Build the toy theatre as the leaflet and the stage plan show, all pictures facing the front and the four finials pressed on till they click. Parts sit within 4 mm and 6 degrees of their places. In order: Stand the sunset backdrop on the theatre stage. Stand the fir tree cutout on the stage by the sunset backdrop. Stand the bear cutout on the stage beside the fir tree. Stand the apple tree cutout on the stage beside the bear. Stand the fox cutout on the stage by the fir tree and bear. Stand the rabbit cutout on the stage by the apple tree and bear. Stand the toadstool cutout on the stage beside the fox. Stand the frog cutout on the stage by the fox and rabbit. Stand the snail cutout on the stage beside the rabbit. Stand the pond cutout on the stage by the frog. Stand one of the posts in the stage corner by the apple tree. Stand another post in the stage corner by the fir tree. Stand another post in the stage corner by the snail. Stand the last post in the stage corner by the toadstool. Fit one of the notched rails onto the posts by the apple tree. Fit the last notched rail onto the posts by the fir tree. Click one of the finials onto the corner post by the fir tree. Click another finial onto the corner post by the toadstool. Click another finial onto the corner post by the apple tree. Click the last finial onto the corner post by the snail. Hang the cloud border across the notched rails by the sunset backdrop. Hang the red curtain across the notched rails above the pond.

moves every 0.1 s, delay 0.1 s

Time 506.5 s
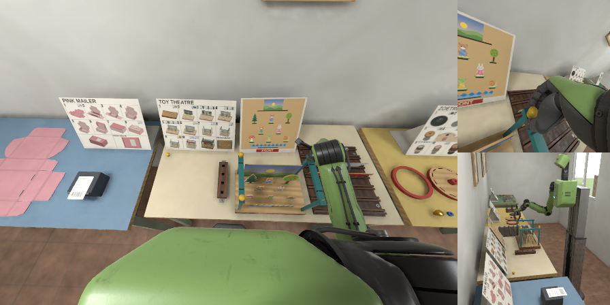C559 R585638328503600507571493570031t515524624i525569625m506570625r490541560e582620241

Rr500500504
hold
hold
R500499500
R500493500e500494501
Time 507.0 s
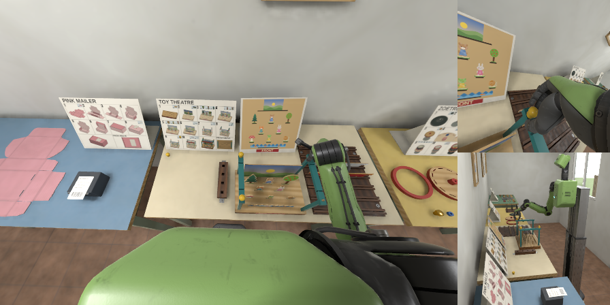C559 R585638328503600507571493570032t515523624i524570625m506570625r490540566e582620241

R500485500e500486501
R500478500e500479501
R500477500e500477500
R500479500e500478499
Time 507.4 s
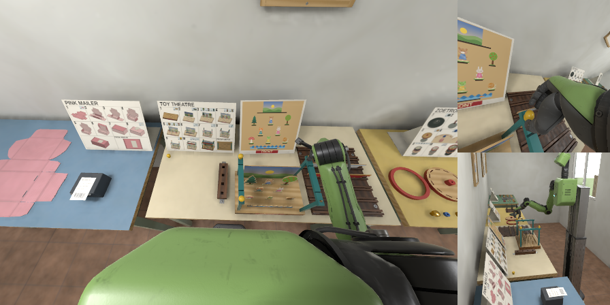C559 R585638328503600507571493570032t515523624i524569625m506570625r490540566e582620241

R500487500e500486499
hold
hold
R500500500
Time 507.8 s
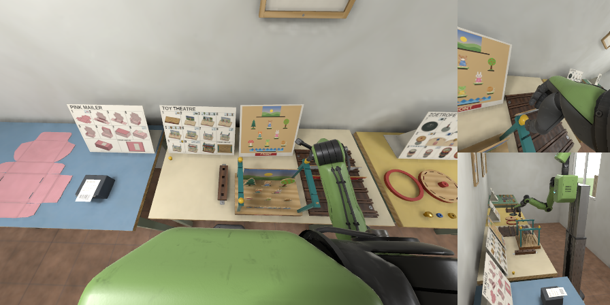C559 R586638329503600507571493570032t515523624i524569625m506570625r490540566e582620241

hold
hold
B500500501
B500500507
B500500517
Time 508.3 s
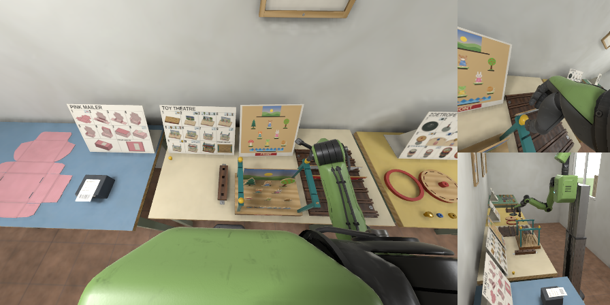C559 R585638329503600507571493570032t515523624i524569625m506570625r490540566e582620241

B500500528
B500500537
R499500501 B500500546
B500500554
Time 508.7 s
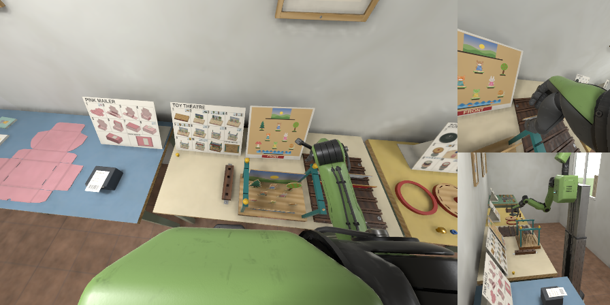C559 R585638329503600507571493570032t515523624i524569625m506570625r490540566e583620239

R499499501 B500500561
B500500567
B500500573
R499500500 B500500579
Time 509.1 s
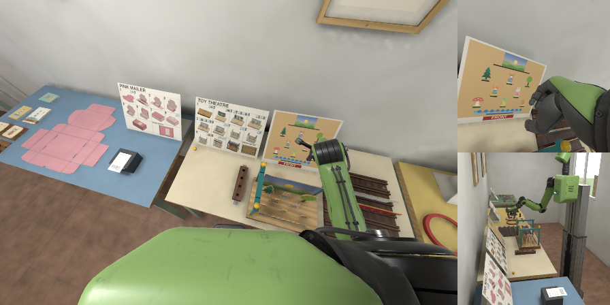C559 R585638329503600507571493570032t515523624i524569625m506570625r490540566e582620239

B500500581
B500500584
B500500585
B500500586
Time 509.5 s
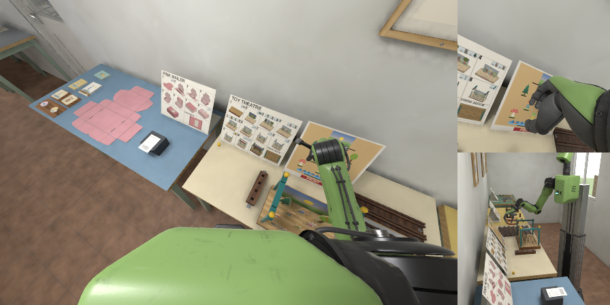C559 R585638329503600507571493570032t515523624i524569625m506570625r490540566e583620239

B500500585
B500500582
B500500578
B500500573
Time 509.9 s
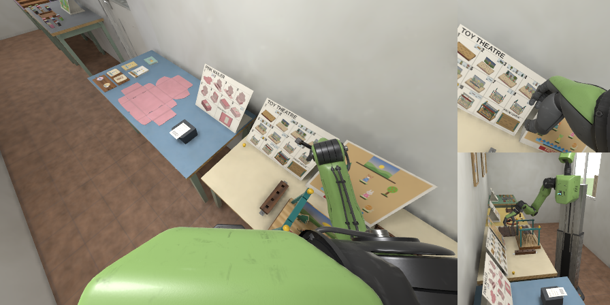C559 R585638329503600507571493570032t515523624i524569625m506570625r490540566e583620239

B500500568
B500500562
B500500555
B500500546
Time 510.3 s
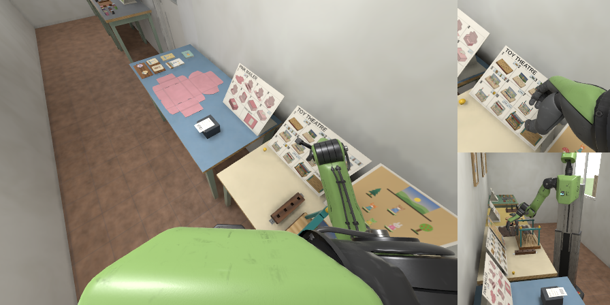C559 R585638329503600507571493570032t515523624i524569625m506570625r490540566e582620239

R500500499 B500500537
B500500528
B500500519
B500500509
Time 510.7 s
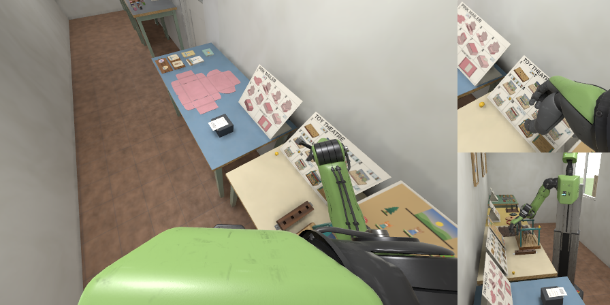C559 R585638329503600507571493570032t515523624i524569625m506570625r490540566e582620240

R501500499
hold
hold
hold
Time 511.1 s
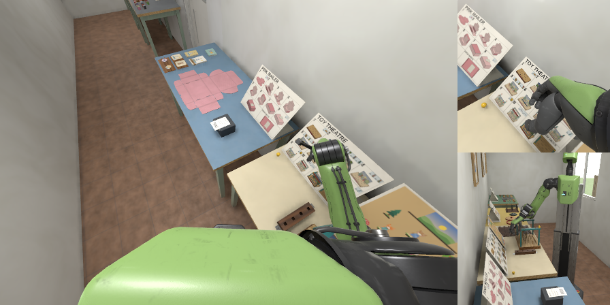C559 R586638328503600507571493570032t515523624i524569625m506570625r490540566e582620241

hold
R499509508500498501500t500499500i500502500m500501500
R499519517500495501500
R499530526499493501500
R498537531500491501500
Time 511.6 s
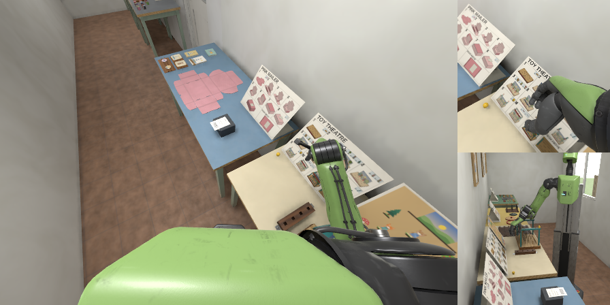C559 R585642332502600507569494572033t515523624i524571625m506571625r490540566e580621242

R496542534501489501500
R495543534501489500500
R495542533502489500500
R494541532503489499500
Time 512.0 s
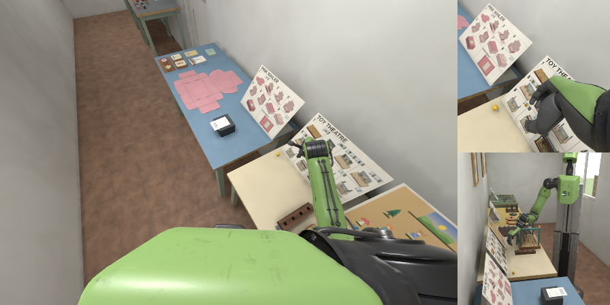C559 R584659345500600507558495581034t515522624i524571625m506571625r490540566e572624249

R492541530503488498500
R491539528503488497500
R490537525504489497500
R490533523504490497500
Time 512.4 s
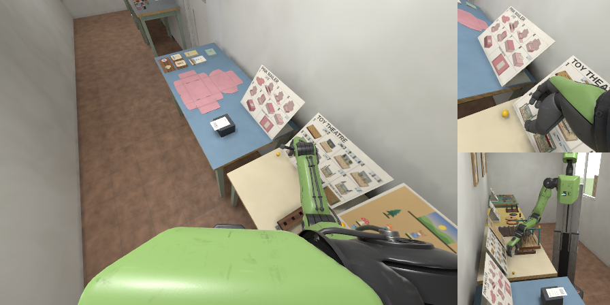C559 R581676358501600510544491589034t515522624i524571625m506571625r490540566e564625258

R490528518504491497500
R492521514503492497500
R494515509502495497500
R497509506502497498500
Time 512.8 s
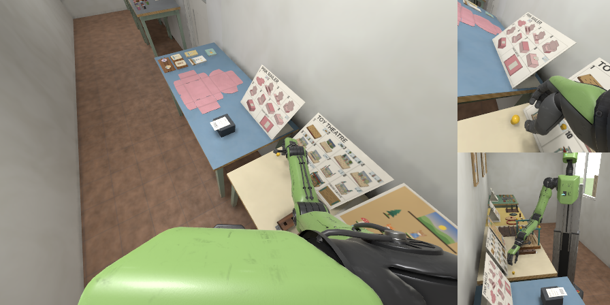C559 R577688366503599514531485594034t515522624i524571625m506571625r490540566e559624266

R498505503501498499500
R498503501
R498502501
R499501501501500500500
